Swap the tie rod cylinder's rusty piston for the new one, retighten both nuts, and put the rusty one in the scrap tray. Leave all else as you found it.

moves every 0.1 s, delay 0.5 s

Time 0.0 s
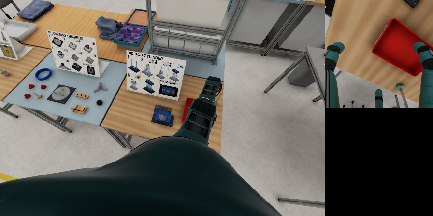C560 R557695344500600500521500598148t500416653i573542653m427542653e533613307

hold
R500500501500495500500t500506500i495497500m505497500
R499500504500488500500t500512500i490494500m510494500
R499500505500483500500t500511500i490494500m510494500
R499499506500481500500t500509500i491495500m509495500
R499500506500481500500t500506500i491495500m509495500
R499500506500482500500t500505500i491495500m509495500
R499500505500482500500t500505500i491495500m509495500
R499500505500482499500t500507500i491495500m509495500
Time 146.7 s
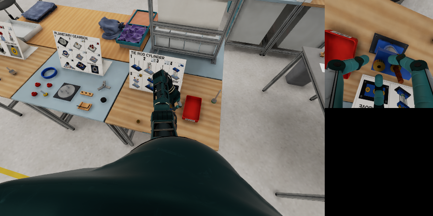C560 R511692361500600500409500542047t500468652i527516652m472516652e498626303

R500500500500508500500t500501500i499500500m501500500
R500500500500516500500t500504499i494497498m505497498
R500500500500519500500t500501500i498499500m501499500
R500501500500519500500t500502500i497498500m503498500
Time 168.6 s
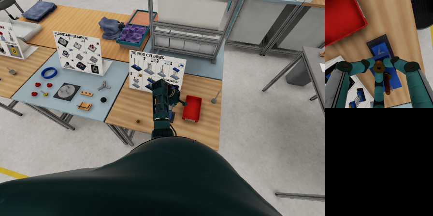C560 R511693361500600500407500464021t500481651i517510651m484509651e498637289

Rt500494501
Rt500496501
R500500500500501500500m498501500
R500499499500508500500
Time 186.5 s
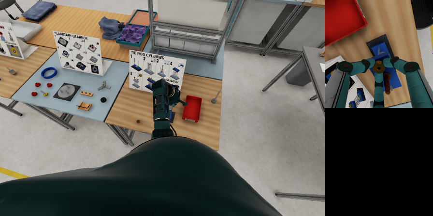C560 R511693361500600500407500463021t500482652i516509652m484509651e498637288

Rt500492500i506504500m493504500
hold
hold
R500500499499501500500i502501500m498501500
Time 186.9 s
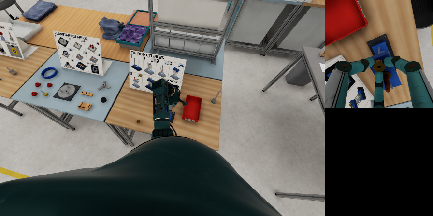C560 R511692362500600501407500463026t500479652i518511652m482510652e498637289

R500500500499508500500m499500500
R500499500500517500500m499500501
R500500501500528500500
R500500500500537500500
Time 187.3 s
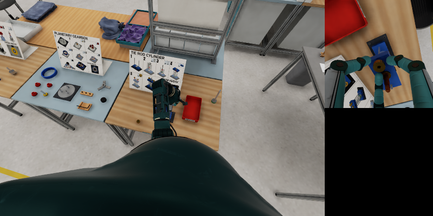C560 R511692361500600501407500464040t500472652i524514652m476514652e498637289

R500499501500541500500
R500499500500542500500
R500500500499543500500
R500500500499541500500
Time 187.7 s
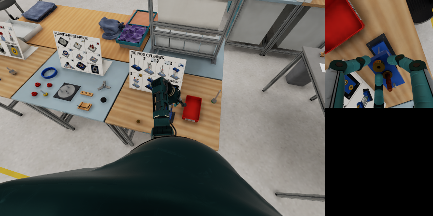C560 R511692361499600500401499488042t500471652i525514652m474515652e498634293

R501500500500532500500
R501502500500522500500
R500502500500512500500
hold
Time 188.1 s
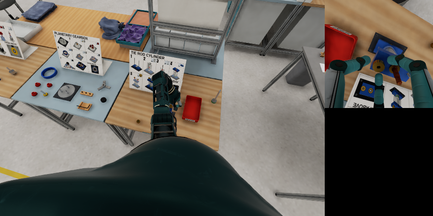C560 R511692361500600501413499549042t500471652i525514652m474515653e498625304

hold
hold
Rt500504501i496498501m505497500
Rt500510501i491495501m510494500
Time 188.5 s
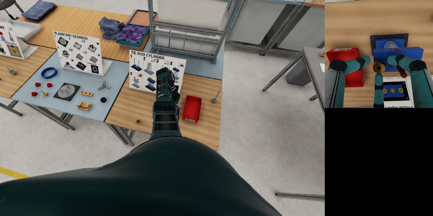C560 R511693361500600501435500576042t500471652i525514652m474515653e500618311

Rt500511500i490494500m511494500
Rt500504499i495497498m505497498
Rt500510496i487493494m512493494
R500500500t500515493i481489489m519489489
R500499500500488500500t500517492i479488488m521488488
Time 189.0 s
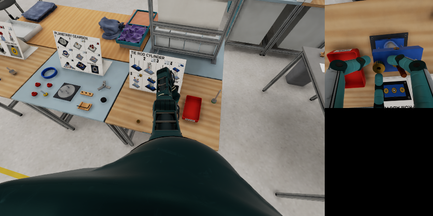C560 R511693361500600501435500576038t500473653i524514653m476514653e500618311

R500499501500466500500m521488488
R500498500500450500500
R500498500500445500500t500517491i479488487m521488487
R500498500500445500500t500518491i478487486m522487486
